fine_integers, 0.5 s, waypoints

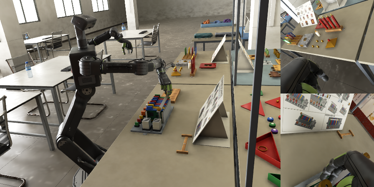R 554 -136 129, 0 0 -100, 8 -100 0, 19, tips 6 29 124, 25 61 125, 5 66 126, -10 42 56, -22 41 51. L 379 450 336, 0 -1 -100, -94 -34 0, 35, tips 15 -12 124, 15 -81 126, 6 -43 74, -10 -41 66, -22 -39 59. Base. Camera 114 -1655 756, 15 92 -36, 98 -19 -10
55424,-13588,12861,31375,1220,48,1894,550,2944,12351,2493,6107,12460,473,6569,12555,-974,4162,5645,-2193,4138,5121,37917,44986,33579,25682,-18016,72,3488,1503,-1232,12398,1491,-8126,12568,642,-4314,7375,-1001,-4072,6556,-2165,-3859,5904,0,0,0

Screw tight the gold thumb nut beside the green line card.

55180,-13395,16068,31366,1412,-7,4524,1406,1691,12418,2382,7640,12475,519,7642,12511,-969,4000,6104,-2110,3970,5688,37935,44969,33565,25678,-18019,63,3480,1505,-1241,12400,1495,-8122,12571,643,-4315,7385,-1003,-4075,6571,-2117,-3837,5870,-5,-3,-2
